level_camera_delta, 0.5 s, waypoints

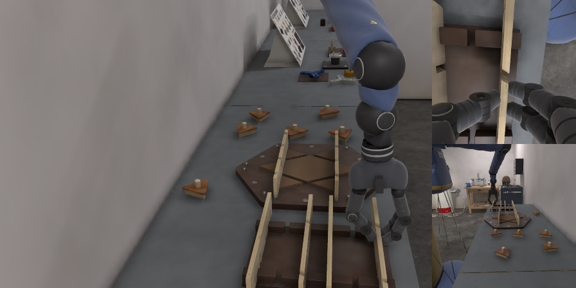R 299 606 860, 7 100 -2, 97 -7 -22, 5, tips 0 -15 177, 15 12 178, -15 12 178. Camera 669, -3 40 92, 100 7 0

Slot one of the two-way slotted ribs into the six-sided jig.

R500489500500500500495t500526487i500482492m500481492
